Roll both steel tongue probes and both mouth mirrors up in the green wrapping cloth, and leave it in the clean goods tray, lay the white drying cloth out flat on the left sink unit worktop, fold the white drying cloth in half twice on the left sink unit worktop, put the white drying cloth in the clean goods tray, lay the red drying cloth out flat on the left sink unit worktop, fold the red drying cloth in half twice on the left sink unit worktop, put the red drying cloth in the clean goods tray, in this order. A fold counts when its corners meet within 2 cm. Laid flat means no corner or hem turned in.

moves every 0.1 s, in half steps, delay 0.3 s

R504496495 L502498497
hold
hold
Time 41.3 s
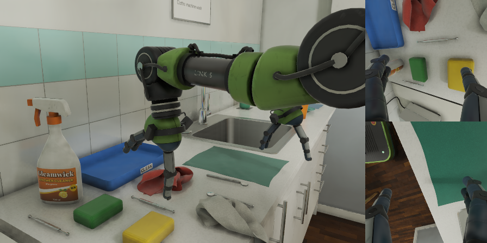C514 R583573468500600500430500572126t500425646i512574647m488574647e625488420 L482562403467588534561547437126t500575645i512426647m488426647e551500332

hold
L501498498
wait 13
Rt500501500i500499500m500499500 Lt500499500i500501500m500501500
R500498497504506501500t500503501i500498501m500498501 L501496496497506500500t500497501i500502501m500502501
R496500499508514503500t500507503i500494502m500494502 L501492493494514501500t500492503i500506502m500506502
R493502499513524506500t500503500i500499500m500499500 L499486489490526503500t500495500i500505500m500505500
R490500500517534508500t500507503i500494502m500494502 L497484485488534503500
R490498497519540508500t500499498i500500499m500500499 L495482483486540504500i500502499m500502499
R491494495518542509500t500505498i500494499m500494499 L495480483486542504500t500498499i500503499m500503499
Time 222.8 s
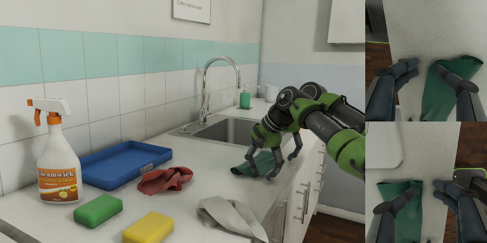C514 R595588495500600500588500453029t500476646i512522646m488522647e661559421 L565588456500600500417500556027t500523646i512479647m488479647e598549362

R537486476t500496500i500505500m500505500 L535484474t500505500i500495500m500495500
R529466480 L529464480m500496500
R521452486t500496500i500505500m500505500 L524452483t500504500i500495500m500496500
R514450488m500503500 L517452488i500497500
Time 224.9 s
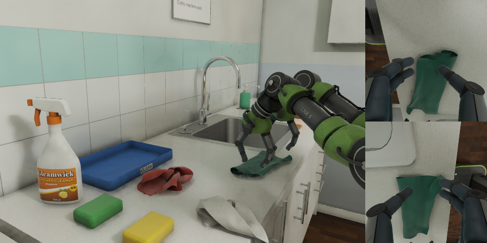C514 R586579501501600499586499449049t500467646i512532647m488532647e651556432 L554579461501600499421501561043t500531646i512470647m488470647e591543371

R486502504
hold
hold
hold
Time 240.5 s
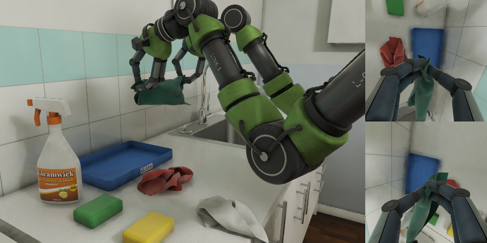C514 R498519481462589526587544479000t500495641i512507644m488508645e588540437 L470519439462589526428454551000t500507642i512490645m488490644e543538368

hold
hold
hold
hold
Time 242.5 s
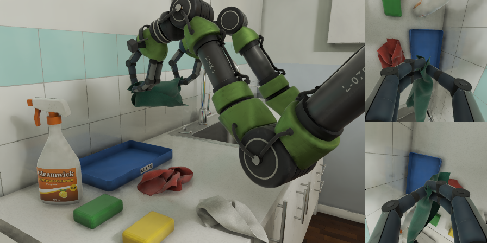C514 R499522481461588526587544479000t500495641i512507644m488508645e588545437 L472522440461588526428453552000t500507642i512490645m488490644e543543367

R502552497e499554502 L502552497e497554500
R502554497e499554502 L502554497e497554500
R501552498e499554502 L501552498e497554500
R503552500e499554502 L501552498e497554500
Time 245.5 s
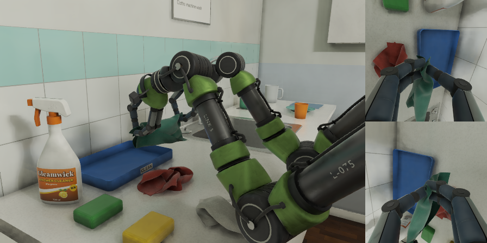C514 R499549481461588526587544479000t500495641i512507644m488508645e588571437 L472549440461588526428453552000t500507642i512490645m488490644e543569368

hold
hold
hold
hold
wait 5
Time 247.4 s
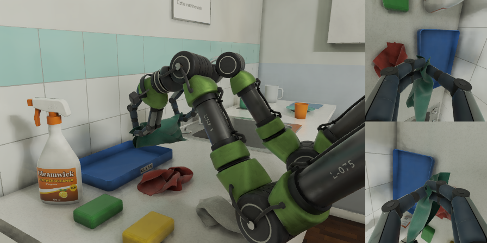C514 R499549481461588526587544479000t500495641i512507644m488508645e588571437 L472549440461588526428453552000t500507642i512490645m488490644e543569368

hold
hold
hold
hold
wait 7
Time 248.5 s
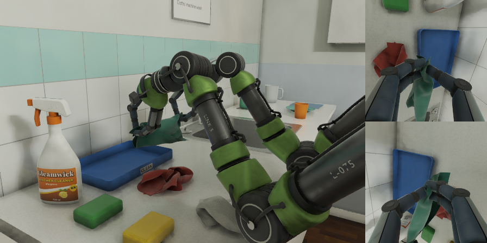C514 R499549481461588526587544479000t500495641i512507644m488508645e588571437 L472549440461588526428453552000t500507642i512490645m488490644e543569368

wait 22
R485500509 L485500506
R465502518502500501500 L466502517502500501500
R438506533502500504500 L438504533502500504500
R420510544502498504500 L418508545502500504500
R406512551503498505500 L406510551503500505500
R401512554503498505500 L401510554503498505500
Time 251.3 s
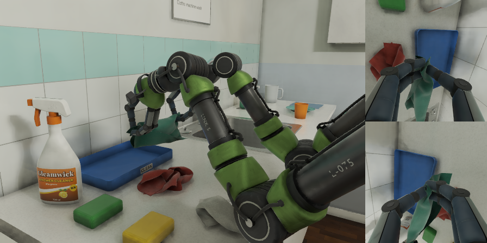C514 R494549483461588526587545479000t500495641i512507644m488508645e586570438 L467549442460588526429453551000t500507642i512490645m488490644e541567369

R401512554505498507500 L403512556505500507500
R402514553 L404512554
R408518552 L408518552
R411522552502500504500 L413522551503500502500
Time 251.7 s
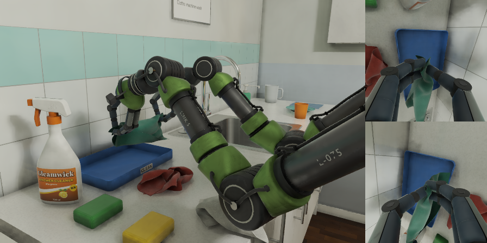C514 R478552492459587527586547481000t500495641i512507644m488508645e579562442 L451551452458587527429450551000t500507642i512490645m488490644e534560373

R415526553 L416528551
R419528551 L418530550
R428532545500500503500 L427532544
R439536538 L440536537
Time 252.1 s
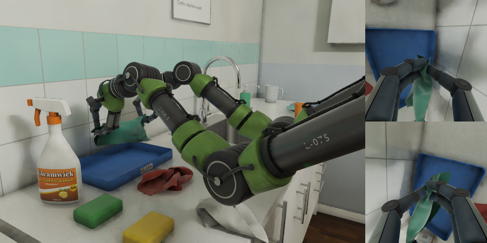C514 R463556501458586528586548481000t500495641i512507644m488508645e572553447 L436555461457586528430449550000t500507642i512490645m488490644e527550377

R459542526 L461542523
R479546514 L480546512
R496548502 L497548500
R509546495 L509546492
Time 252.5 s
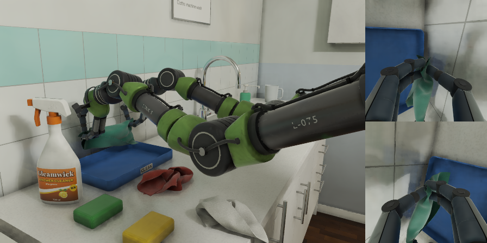C514 R452562509457586528585548481000t500495641i512507644m488508645e566542450 L425562468457586528430449550000t500507642i512490645m488490644e521538381

R517542488 L518542486
R521540486 L522540485
R524538483 L524536483
R526536483 L526536483
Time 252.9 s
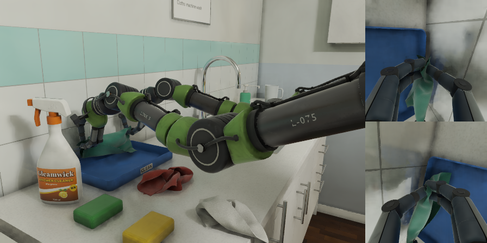C514 R452570509457586528585549481000t500495641i512507644m488508645e567544450 L425570468457586528430449550000t500507642i512490645m488490644e521541380

R528534481 L528534481
R529534482 L528532481
R529532482 L528532481
R526532483 L526532483
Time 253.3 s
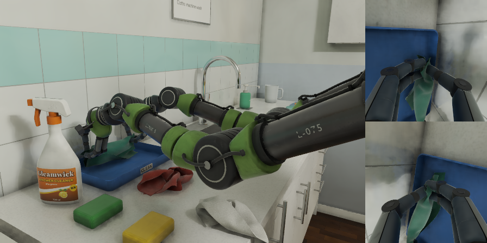C514 R456576506457586528585549481000t500495641i512507644m488508645e571551447 L429576465457586528430448550000t500507642i512490645m488490644e525548378

R525530484 L525532484
R521528486 L521528486
R517524488 L517526488
R512520491 L512518491
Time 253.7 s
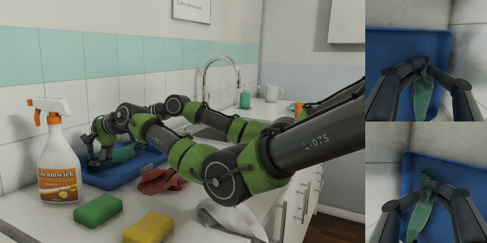C514 R460582504457586528585549481000t500495641i512507644m488508645e575557445 L433581463457586528430448550000t500507642i512490645m488490644e528554375

L509512495
R505504497 L505504497
hold
hold
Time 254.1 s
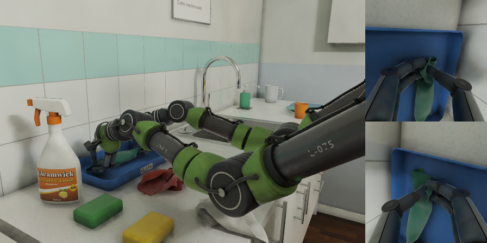C514 R462585502457586528585549481000t500495641i512507644m488508645e577560444 L435585461457586528430448550000t500507642i512491645m488490644e530557373

hold
hold
hold
hold
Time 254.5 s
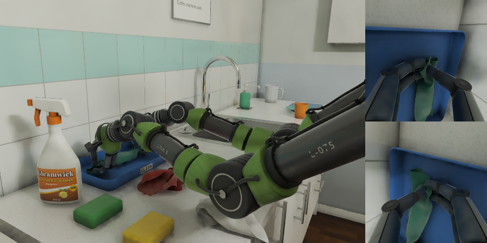C514 R462586502457586528585549481000t500495641i512507644m488508645e578560444 L435585461457586528430448550000t500507642i512491645m488490644e530557373

R503500500 L503498500
hold
hold
hold
hold
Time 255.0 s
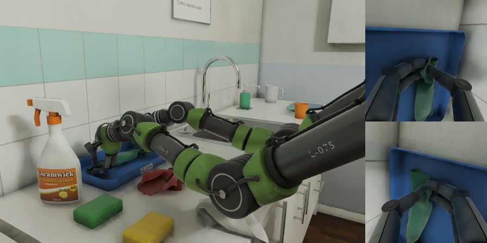C514 R462586502457586528585549481000t500495641i512507644m488508645e578560444 L435585461457586528430448550000t500507642i512491645m488490644e530557373

hold
hold
hold
hold
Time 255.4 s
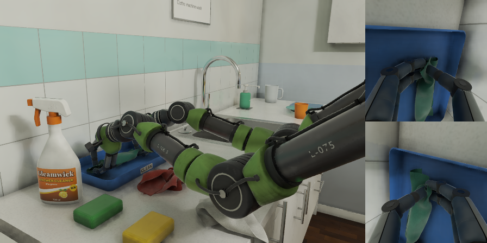C514 R462586502457586528585549481000t500495641i512507644m488508645e578560444 L436585462457586528430448550000t500507642i512491645m488490644e530557373

hold
hold
hold
hold
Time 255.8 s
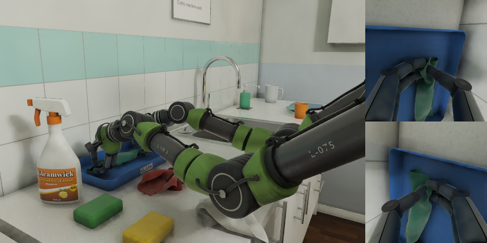C514 R462586502457586528585549481000t500495641i512507644m488508645e578560444 L435585462457586528430448550000t500507642i512491645m488490644e530557373

hold
hold
hold
hold
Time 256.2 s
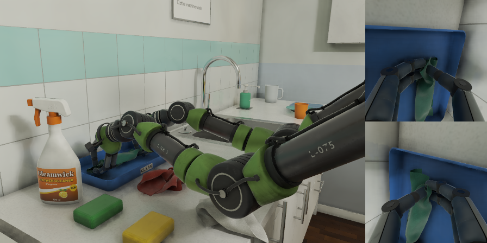C514 R462586502457586528585549481000t500495641i512507644m488508645e578560444 L435585462457586528430448550000t500507642i512491645m488490644e530557373

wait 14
R498498499 L497500500
R496500502 L493500502
R489500504 L488502506500498500500
R485500509 L484502508
R481500511 L480502509
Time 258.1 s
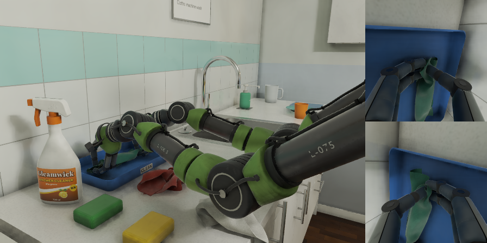C514 R462586502457586528585549481000t500495641i512507644m488508645e577560444 L435586462457586528430448550000t500507642i512491645m488490644e530556374

R479500514 L477500513
R477500513 L476498514
R479498514 L476498514
R479498514 L476498514
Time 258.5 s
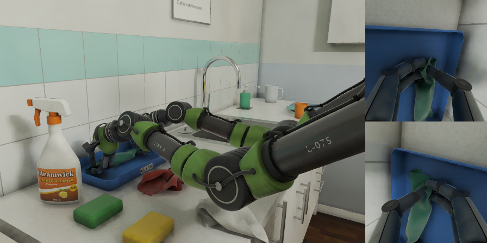C514 R459586504457586528585549481000t500495641i512507644m488508645e575556446 L432586463457586528430449549000t500507642i512491645m488490644e527552376

R479498514 L477498513
R481498511 L481498511
R487500507 L487498507
R492498504 L493496502
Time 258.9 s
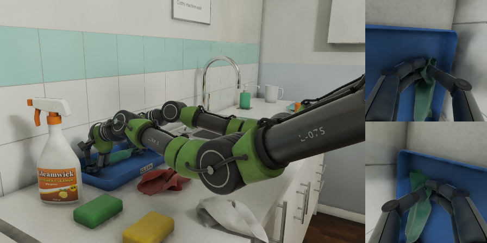C514 R455586507457586528585549481000t500495641i512507644m488508645e571551448 L428586466457586528430449549000t500507642i512491645m488490644e524545379

hold
hold
hold
hold
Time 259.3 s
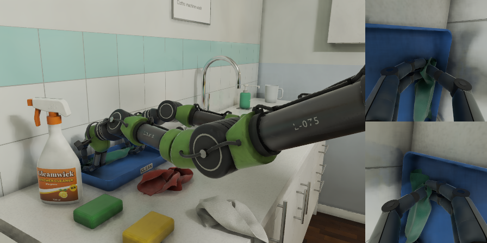C514 R453586508457586528585549481000t500495641i512507644m488508645e569547449 L425586468457586528430449549000t500507642i512491645m488490644e522541380

hold
hold
hold
hold
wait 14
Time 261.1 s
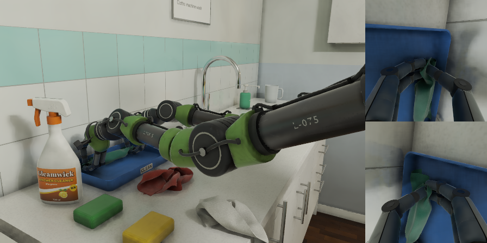C514 R453586508457586528585549481000t500495641i512507644m488508645e569547449 L425586468457586528430449549000t500507642i512491645m488490644e522541381

hold
hold
hold
hold
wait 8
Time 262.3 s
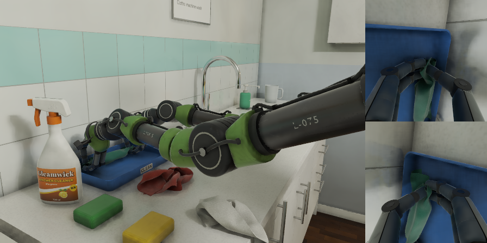C514 R453586508457586528585549481000t500495641i512507644m488508645e569547449 L425586468457586528430449549000t500507642i512491645m488490644e522541381

Rt500512494i500489496m500488495 L504496495t500485493i500512495m500513495
R504496498t500510495i500491496m500490495 L505496494t500487493m500512495
R505494497t500505498i500495498m500494497 L506494492t500492496i500507497m500508497
R507492495t500496501i500503500m500502500 L506492492t500503501i500499500m500499500
R507492495t500483504i500514502m500513502 L508492493t500515503i500489502m500489502
R507490495t500488504i500509502m500508502 L508488493t500512503i500492502m500492502
R507484495t500483503i500515502m500515502 L508484493t500517503i500486502m500486502
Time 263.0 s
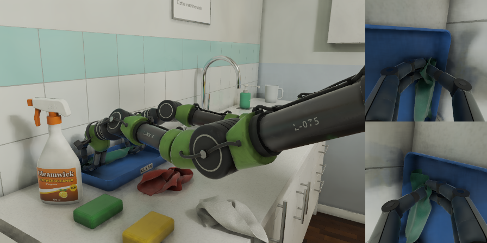C514 R453586508457586528585549481000t500494642i512508645m488508645e569548449 L426586467457586528430449549000t500508642i512490645m488490645e522542380

R508478493t500494501i500505501m500505501 L509478492t500506501i500495501m500495501
R509472495t500492500i500507500m500508500 L509472492t500506500i500493500m500493500
R511466493501500498500t500498500i500503500m500503500 L509466492
R515454491t500496500i500504500m500504500 L513452490t500503500
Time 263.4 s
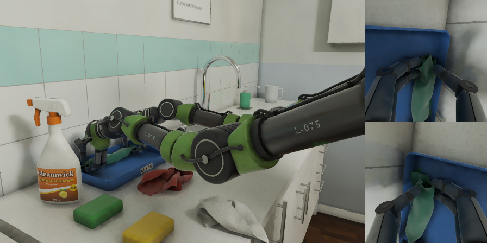C514 R454584508457586528585549481027t500478646i512521647m488521647e570549448 L427584467457586528430449549028t500524646i512479647m488478647e523544379

R518442486t500497500i500504500m500503500 L521440486t500503500i500497500m500497500
R526432483i500503500 L529432482
R534428476t500497500i500503500m500503500 L537428476t500504500i500496500m500496500
R550424468t500497500i500503500m500503500 L552424467
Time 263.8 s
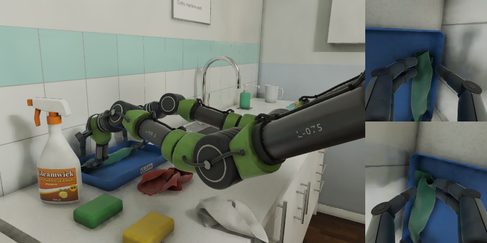C514 R455578506457586528585549482034t500474646i512525647m488525647e571551447 L428577466457586528430448549034t500526645i512475647m488475646e524547378

R562422460t500497500i500503500m500504500 L566422458t500504500i500496500m500496500
R573420453t500496500i500504500m500505500 L576420453t500503500i500496500m500496500
R574422451 L577422451t500504500i500496500m500496500
R568432456t500496500i500504500m500503500 L568434456
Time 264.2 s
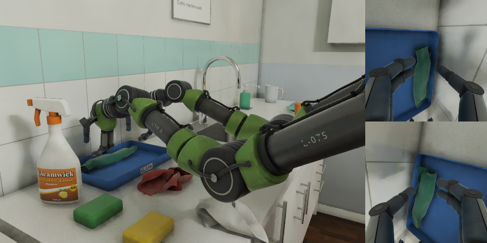C514 R462566502457586529585549482041t500470646i512528647m488528647e574556445 L435565461457586528430448549042t500530645i512471647m488471647e528553375

R553448465 L554448464i500498500m500498500
R533466478 L534468476
hold
R507492495
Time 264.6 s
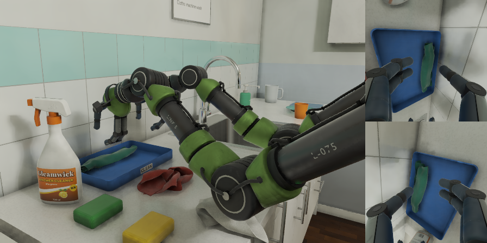C514 R473554495457586529585549482049t500466646i512532647m488532647e578561443 L446554454456585528430448549049t500534645i512468647m488468647e532559373

hold
hold
hold
hold
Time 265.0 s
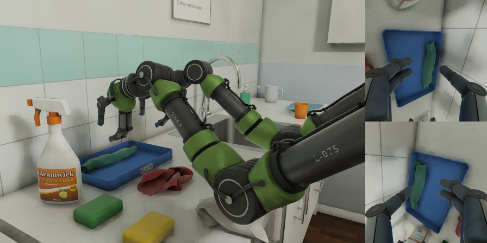C514 R475553494457586528585549482050t500466646i512533647m488532647e578561442 L448553452457586528430449549049t500534645i512467647m488467646e533560373

hold
L502498501
R501496498
hold
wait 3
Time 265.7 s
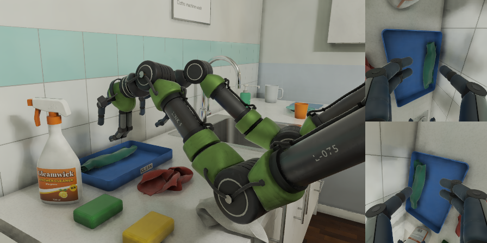C514 R475552494457586528585549482050t500466646i512533647m488532647e578561442 L448552453457586528430449549049t500534645i512467647m488467646e533560373

R501492498e499490502 L501492498e497490500
R501480498e499478502 L501478498e497478500
R501462498e499462502 L501462498e497462500
R502446497e498450503 L502446497e496448502
R502432497e495440503 L502432497e495440503
R502434497e495440503 L502434497e495438503
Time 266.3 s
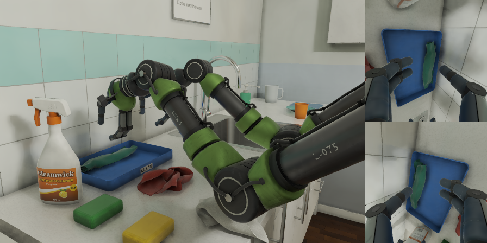C514 R475551494457586528585549482050t500466646i512533647m488532647e578559442 L448551453457586528430449549049t500534645i512467647m488467646e533557373

R501438498e498440503 L501438498e496440502
R501444498e499442502 L501444498e497442500
R501442498e499442502 L501442498e496440502
R501442498e499442502 L501442498e497442500
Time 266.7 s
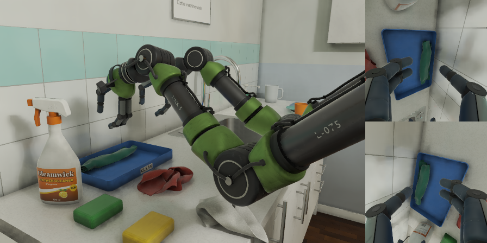C514 R475541494457586529585549482050t500466646i512533647m488532647e578549443 L448541453457586528430448549049t500534645i512467647m488467646e533548373

R502442497e499442502 L501442498e497442500
R502444497e499442502 L502442497e497442500
R502444497e499442502 L502444497e497442500
R501444498e499442502 L502444497e497442500
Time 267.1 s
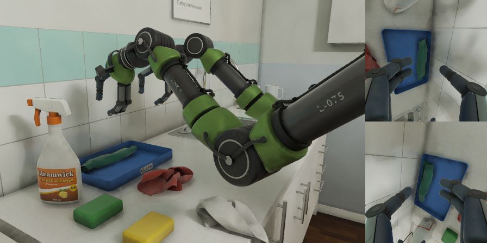C514 R475531494457586528585549482050t500466646i512533647m488532647e577540443 L448532453457586528430449549049t500534645i512467647m488467646e533539373

R501444498e499442502 L503446500e497442500
R503452500e502446501 L503452500e498446499
R503466500e503458500 L503466500e500456497
hold
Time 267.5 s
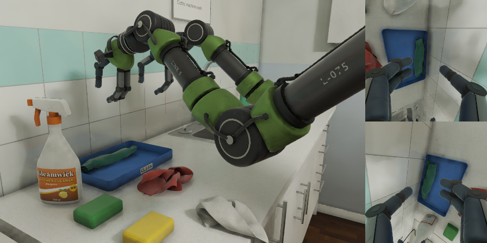C514 R475523494457586528585549482050t500466646i512533647m488532647e578531443 L448523453457586528430449549049t500534645i512467647m488467646e533530373

hold
hold
hold
B499498500
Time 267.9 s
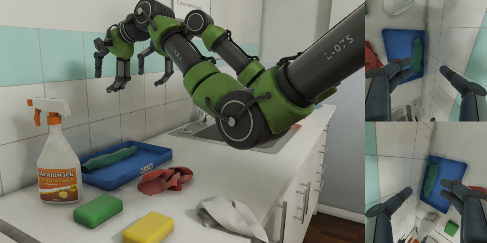C514 R475518494457586528585549482050t500466646i512533647m488532647e578526442 L448518453457586528430449549049t500534645i512467647m488467646e533525373

B497491500
B493481500
B489470500
R512496507 L512494507 B486459500
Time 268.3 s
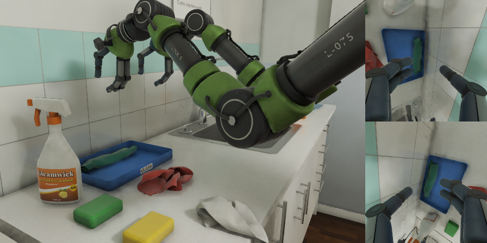C514 R475518494458586529586548482050t500466646i512533647m488532647e580526443 L449518453457586528430449549049t500534645i512467647m488467646e534525374

B483450500
B481444500
B480441500
B479440501
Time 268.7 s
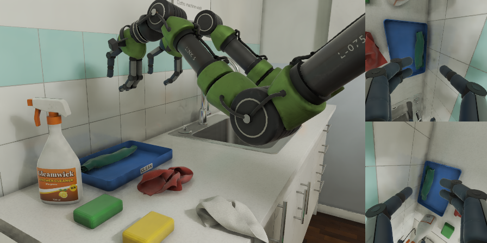C514 R487517503458586529586548482050t500466646i512533647m488532647e594527454 L461517462457586528430449549049t500534645i512467647m488467646e549525385

B479440501
B480443500
B482448500
L500498497500502500500 B485455500
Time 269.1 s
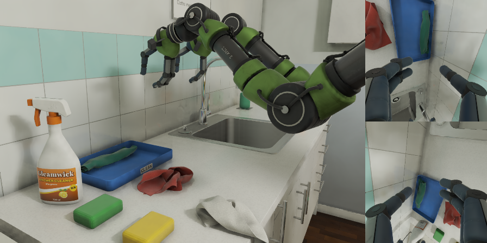C514 R509518520457586528585549482050t500466646i512533647m488532647e615526471 L483518479457586528430449549049t500534645i512467647m488467646e570525401

B488464500
B491475500
B495486500
hold
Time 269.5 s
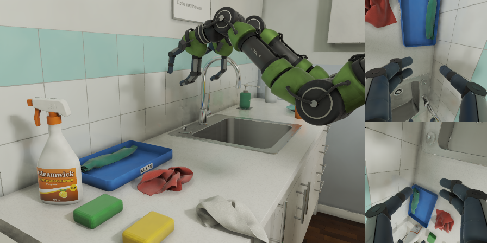C514 R528517535457586528585549482050t500466646i512533647m488532647e632526484 L502517494456586528430449550049t500534645i512467647m488467646e587524414

hold
hold
hold
hold
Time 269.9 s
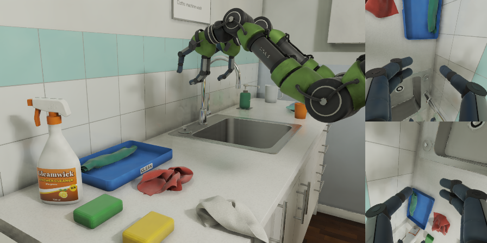C514 R532517537457586528585549482050t500466646i512533647m488532647e635526486 L505517496457586528430449550049t500534645i512467647m488467646e590525416

hold
hold
hold
hold
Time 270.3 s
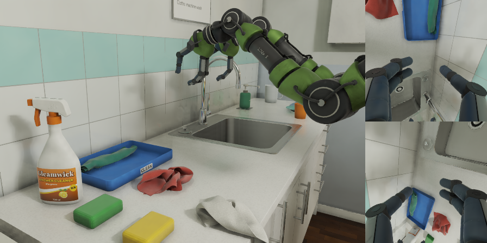C514 R531517537457586528585549482050t500466646i512533647m488532647e635526486 L505517496457586528430449550049t500534645i512467647m488467646e590525417

hold
hold
L504498498
hold
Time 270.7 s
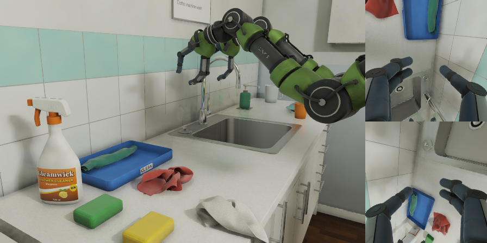C514 R531517537457586528586549482050t500466646i512533647m488532647e635526486 L505517496457586528430449550049t500534645i512467647m488467646e590525417

hold
L501498498
L501498498502498497500
L503500500507498495500
